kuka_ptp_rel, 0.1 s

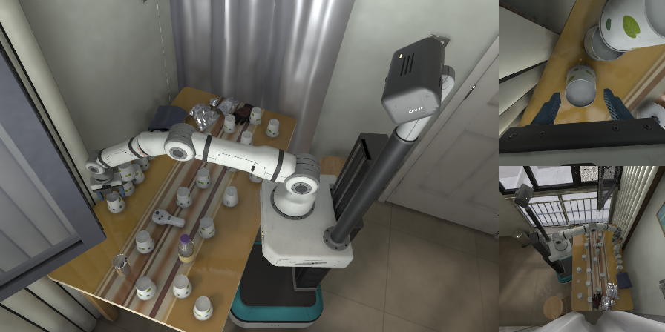R joints 9 76 50 0 54 -115, 771 -107 89, 0 1 -100, -96 -28 0, 72. Torso joints 614. Base. Camera 321 649 1297, -8 -61 -79, -100 1 9

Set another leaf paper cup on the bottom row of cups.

PTP_REL {A1 -0.78, A2 -3.44, A3 5.21, A4 0.02, A5 -1.83, A6 3.27}
